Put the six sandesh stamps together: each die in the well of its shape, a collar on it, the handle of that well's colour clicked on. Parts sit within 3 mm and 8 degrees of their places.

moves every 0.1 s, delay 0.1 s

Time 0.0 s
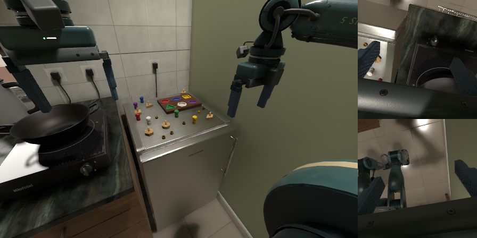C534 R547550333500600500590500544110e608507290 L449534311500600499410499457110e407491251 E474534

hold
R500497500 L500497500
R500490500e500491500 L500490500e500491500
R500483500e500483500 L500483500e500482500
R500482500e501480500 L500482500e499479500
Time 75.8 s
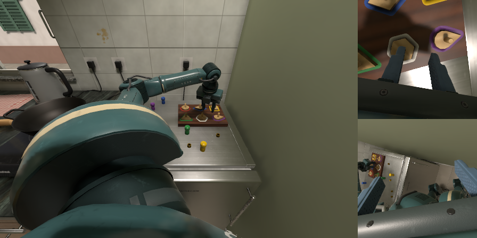C538 R564476199537574556543540419110e537494121 L536599392512597523588500453038e457554356 E560538

L472506453495500502500
L472507453494500502500
L472508453494500503500
L472509454495500503500
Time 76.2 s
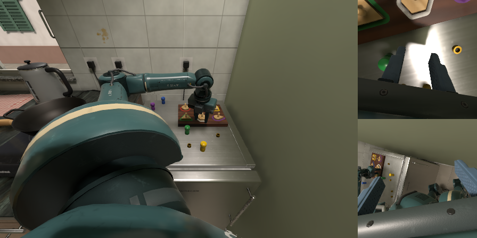C538 R564476199537574556543540419110e537494121 L523601370508598516588500453038e444546352 E560538

L474510457495500502500
L477511461496500502500
L483511471497500501500
L489509481497500501500
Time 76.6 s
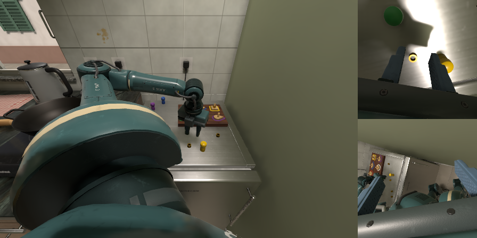C538 R564476199537574556543540419110e537494121 L512604352505599510588500453038e435538348 E560538

L494505491
hold
hold
hold
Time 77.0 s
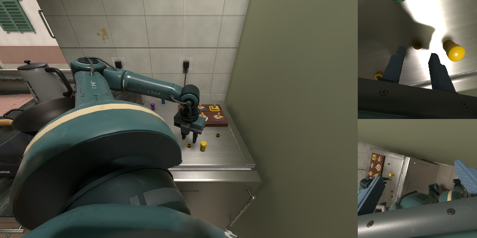C538 R564476199537574556543540419110e537494121 L509607347504600508588500453038e433536346 E560538

L501508501
L501516502
L501522502
L501522503
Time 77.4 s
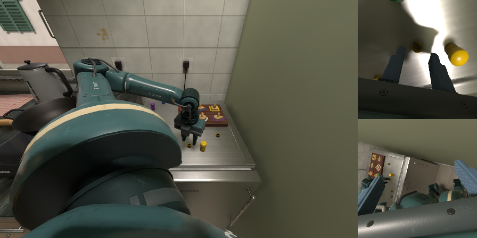C538 R564476199537574556543540419110e537494121 L509611348504600507588500453038e434537347 E560538

L500518502
L500512501
L500506500
hold
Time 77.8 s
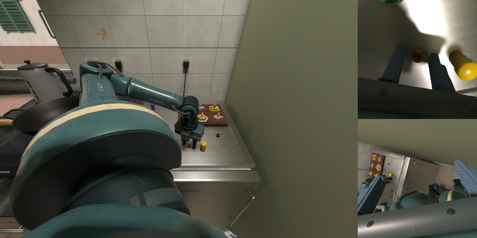C538 R564476199537574556543540419110e537494121 L509618348504600507588500453038e436539348 E560538

L500500500
hold
L500500500501500500462
hold
L500500500
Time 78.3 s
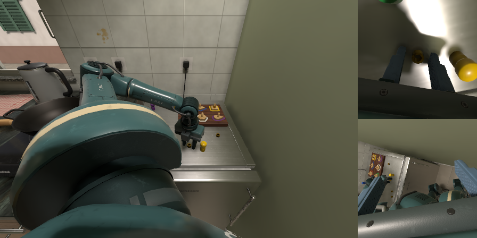C538 R564476199537574556543540419110e537494121 L509618348504600508588500453032e436539348 E560538

hold
hold
hold
L500498500
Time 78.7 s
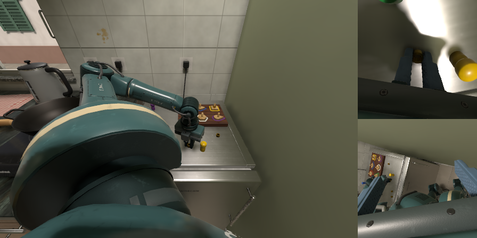C538 R564476199537574556543540419110e537494121 L509618348504600508588500453016e436539348 E560538

L501487502
L502475507
L505466519
L509464532499500500500
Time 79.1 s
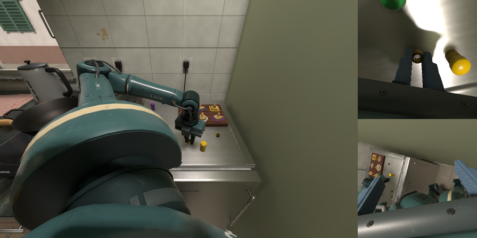C538 R564476199537574556543540419110e537494121 L510611351504600508588500453016e435538348 E560538

L513469542
L515478548
L516485552
L516490554
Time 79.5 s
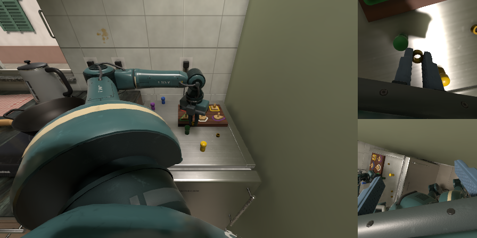C538 R564476199537574556543540419110e537494121 L516599369504600507588499453016e438541350 E560538

L516496555e531519512
L516499555e533518510
L516501556
L515504555
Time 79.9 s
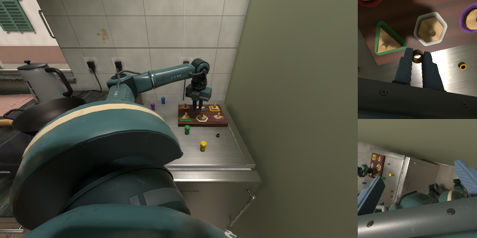C538 R564476199537574556543540419110e537494121 L522597392504600506588499453016e451550354 E560538

L515506553
L514508548
L511508536
L507507524
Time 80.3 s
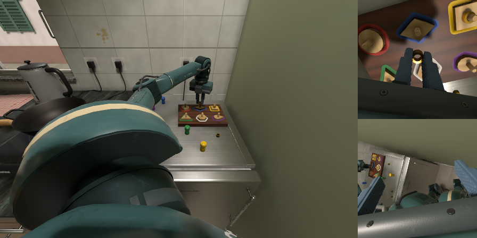C538 R564476199537574556543540419110e537494121 L529600412504600506588499453016e470555357 E560538

L503504513
L501502505
hold
hold
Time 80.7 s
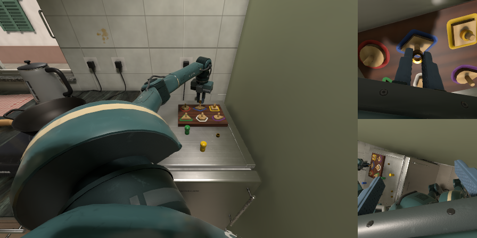C538 R564476199537574556543540419110e537494121 L530602417504600507588500453016e478555357 E560538

L500501501
L500501502
L501503501
L500504500
L500507500
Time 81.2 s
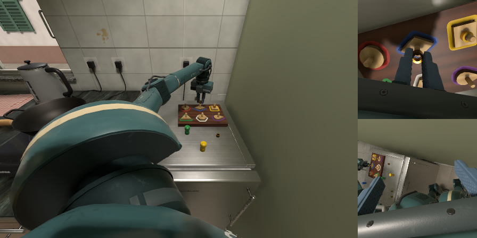C538 R564476199537574556543540419110e537494121 L530602417504600508588500453016e478555357 E560538

L500508500
L500511500
L500513500
L500513500
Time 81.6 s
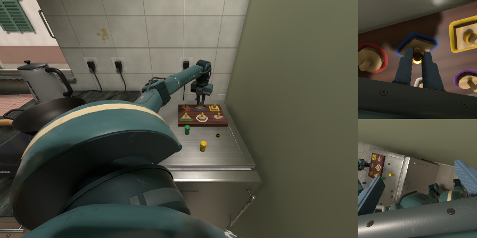C538 R564476199537574556543540419110e537494121 L530606417504600508588500453016e478556357 E560538

L500511500
L500506500
hold
hold
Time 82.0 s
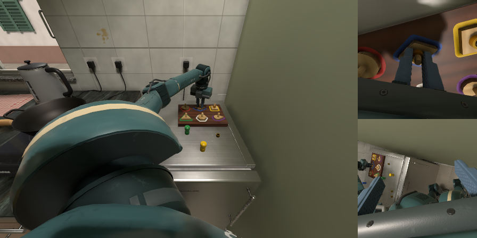C538 R564476199537574556543540419110e537494121 L530610417504600508588500453016e478558357 E560538

L500501500499500500522
hold
L500501500500500500500
hold
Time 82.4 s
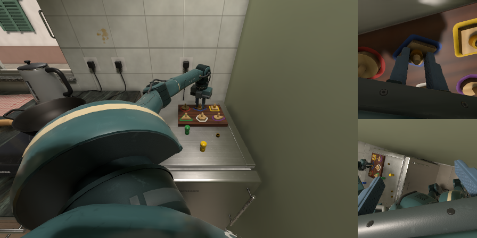C538 R564476199537574556543540419110e537494121 L530610417504600507588499453029e479558357 E560538

L499501501
hold
hold
L500500500
L497494498
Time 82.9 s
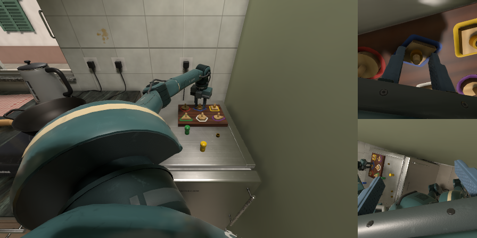C538 R564476199537574556543540419110e537494121 L530610417504600507588500453038e479558357 E560538

L491485493500499500500
L480480485501498499500
L468480475502497499500
L459484468502496499500
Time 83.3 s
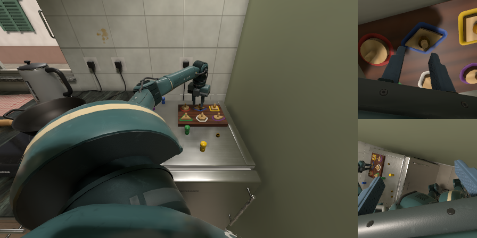C538 R564476199537574556543540419110e537494121 L524604413504600509589500455038e470556357 E560538

L456488465501496499500
L455493464501496499500
L455496464501496499500
L455499464501495499500
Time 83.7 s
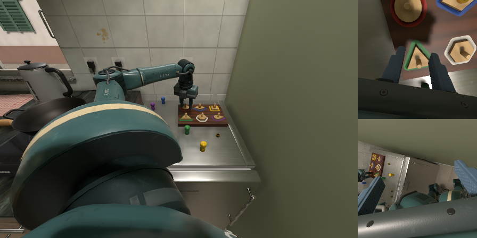C538 R564476199537574556543540419110e537494121 L508600400505599512591500460038e443546352 E560538

L454502464501495499500e458453467
L455506465501496499500
L458511468502496499500
L466514475501496500500
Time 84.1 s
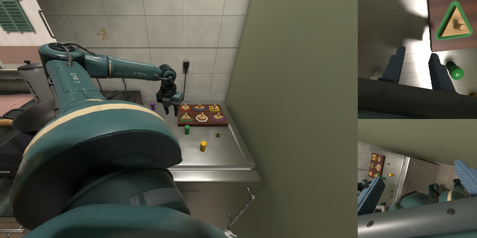C538 R564476199537574556543540419110e537494121 L487601384506599515594500466038e425526339 E560538

L479516485500497500500
L490513494500499500500
L496507499
L499502500
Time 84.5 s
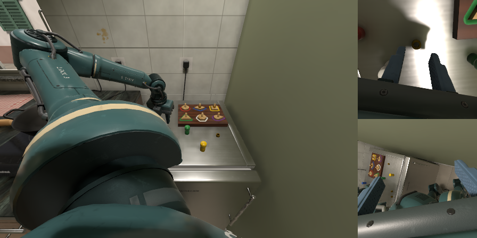C538 R564476199537574556543540419110e537494121 L479607378505598517595500469038e420519331 E560538

L500500500
hold
L500504501
L501511502
L501519503
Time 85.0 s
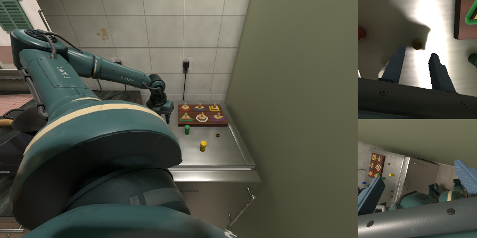C538 R564476199537574556543540419110e537494121 L479607378505598517595500469038e420519332 E560538

L501523504
L500521505
L500515503
L501508502
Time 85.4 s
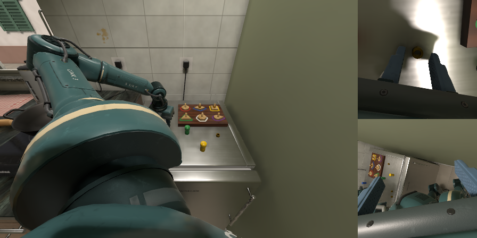C538 R564476199537574556543540419110e537494121 L479615379505599516595500469038e423522336 E560538

hold
L500501500
hold
hold
L500500500500500500462
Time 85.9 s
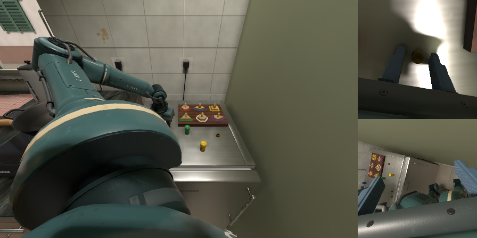C538 R564476199537574556543540419110e537494121 L479618380505599516595500469038e424523337 E560538

hold
hold
hold
hold
